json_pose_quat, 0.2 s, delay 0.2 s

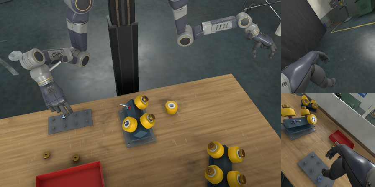R 379 -349 113, -5 11 -99, 96 28 -2, 40, tips 15 19 124, 23 74 125, 6 75 125, -10 40 66, -21 39 60. L 266 698 81, 19 16 -97, -49 -84 -23, 62, tips 15 -8 124, 24 -85 125, 6 -85 125, -10 -40 67, -21 -39 59. Base. Camera 1009 -188 870, -63 16 -76, 26 97 0
{"right": {"position": [0.379, -0.349, 0.113], "rotation": [0.055, -0.598, -0.799, -0.031], "gripper": 0.040, "thumb": [0.015, 0.019, 0.124], "index": [0.023, 0.074, 0.125], "middle": [0.006, 0.075, 0.125], "ring": [-0.010, 0.040, 0.066], "little": [-0.021, 0.039, 0.060]}, "left": {"position": [0.266, 0.698, 0.081], "rotation": [0.103, -0.956, 0.265, -0.068], "gripper": 0.062, "thumb": [0.015, -0.008, 0.124], "index": [0.024, -0.085, 0.125], "middle": [0.006, -0.085, 0.125], "ring": [-0.010, -0.040, 0.067], "little": [-0.021, -0.039, 0.059]}, "base": [0.000, 0.000, 0.000]}

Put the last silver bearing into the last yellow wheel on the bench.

{"right": {"position": [0.354, -0.380, 0.083], "rotation": [0.001, -0.540, -0.842, -0.001], "gripper": 0.033, "thumb": [0.015, 0.020, 0.124], "index": [0.024, 0.073, 0.125], "middle": [0.006, 0.072, 0.125], "ring": [-0.010, 0.040, 0.067], "little": [-0.021, 0.039, 0.059]}, "left": {"thumb": [0.015, -0.009, 0.124], "index": [0.024, -0.084, 0.125], "ring": [-0.010, -0.040, 0.066]}}
